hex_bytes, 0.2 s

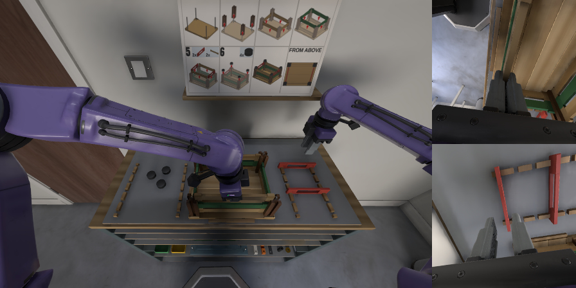R 354 449 405, 0 100 0, -1 0 -100, 26. L 54 445 209, 18 98 0, 1 0 100, 7. Base. Camera 591, 0 72 69, 100 0 0

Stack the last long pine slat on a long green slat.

800800800800800800B9E816801841800800800F2A800800800
